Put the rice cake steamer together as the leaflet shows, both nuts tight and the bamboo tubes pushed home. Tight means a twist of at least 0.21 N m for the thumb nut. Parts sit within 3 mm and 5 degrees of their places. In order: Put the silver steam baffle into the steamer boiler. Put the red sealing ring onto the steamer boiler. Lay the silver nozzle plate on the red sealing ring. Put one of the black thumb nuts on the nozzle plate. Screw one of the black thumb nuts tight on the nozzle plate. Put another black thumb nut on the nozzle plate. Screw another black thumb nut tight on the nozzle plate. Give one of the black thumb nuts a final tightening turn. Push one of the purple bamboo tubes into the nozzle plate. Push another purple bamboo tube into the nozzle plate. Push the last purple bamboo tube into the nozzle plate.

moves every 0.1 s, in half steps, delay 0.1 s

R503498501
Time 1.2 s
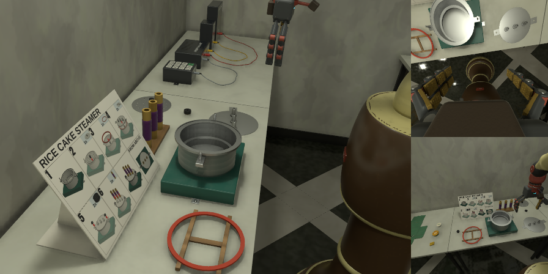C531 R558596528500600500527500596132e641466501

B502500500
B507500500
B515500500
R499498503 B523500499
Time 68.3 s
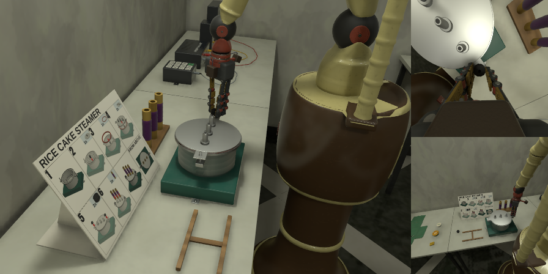C531 R515648540500600500432500574029e563485535

R507502501500586500500
R507502501500586500500
R506502499500586500500
R506502499500586500500
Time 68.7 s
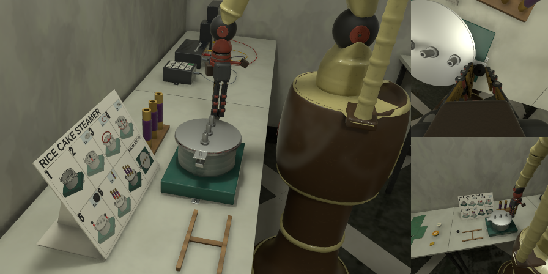C531 R516648540500600500493500600029e563485535

R506500499500586500500
R504502500500586500500
R504502500500586500500
R504502500500588500500
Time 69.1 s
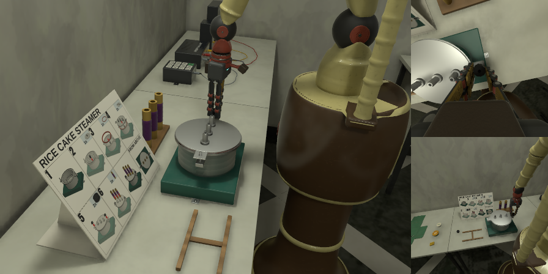C531 R516648541500600500544500590029e563485535

R504502498500588500500
R504502500498586501500
R504502500498586501500
R502502499500586500500
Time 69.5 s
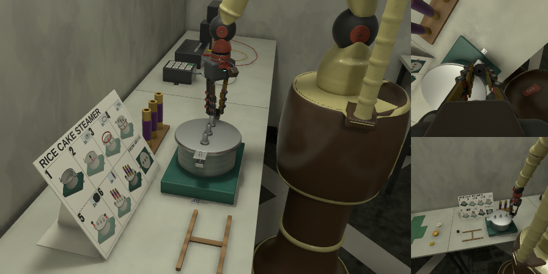C531 R517648540500600500587500549029e563485534

R502502499500586500500
R502502499500586500500
R502500499500586500500
R503500501500586500500
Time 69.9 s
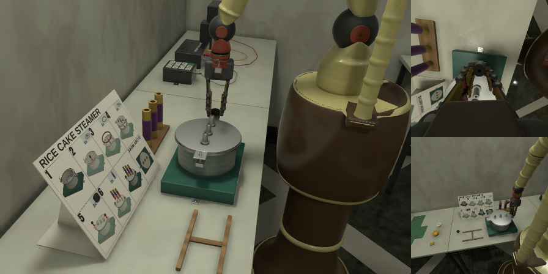C531 R517648540500600500600500491029e562485534

R503502501499586503500
R503502501499586503500
R501502502500586500500
R501502502500586500500
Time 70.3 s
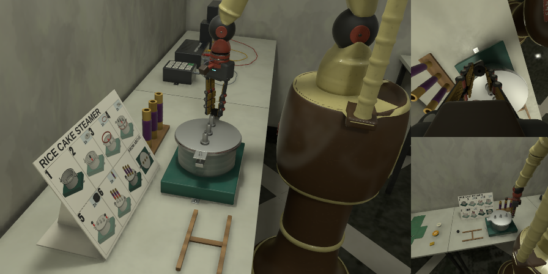C531 R517648540500600500578500437029e562485534

R501500502500586500500
R502500504498566501500
R503500501501534502500
R503500501501510502500
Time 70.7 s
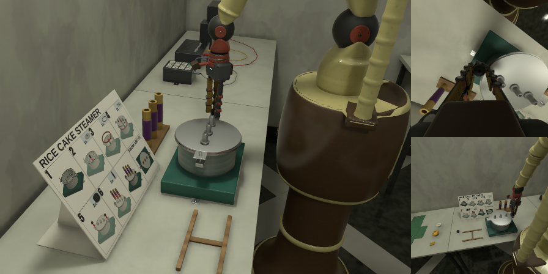C531 R517648539500600500537500407029e562485535

hold
hold
R503496501
hold
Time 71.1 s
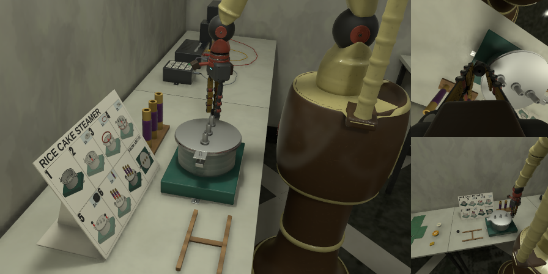C531 R517648539500600501536501407029e562485534

hold
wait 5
R503496501500500500514
R503496501500500500512
hold
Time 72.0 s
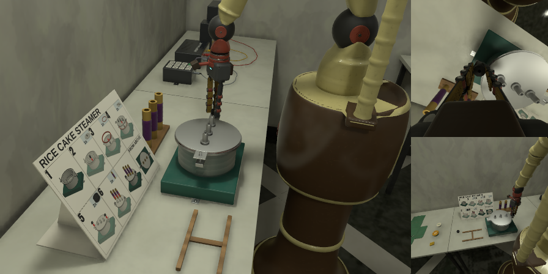C531 R517648539500600500536500407029e562485534

hold
hold
hold
hold
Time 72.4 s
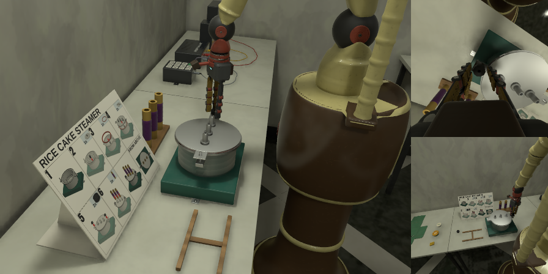C531 R517648539500600501536501407042e562485534

R504498503
R506500503
R508500502500480500500
R505498502500452500500
R503496501500422500500
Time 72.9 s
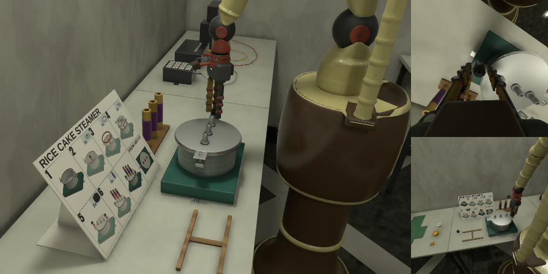C531 R518649539500600500540501408041e562485535

R503498501500402500500
R504498503500390500500
R504498503500386500500
R503496501500384500500
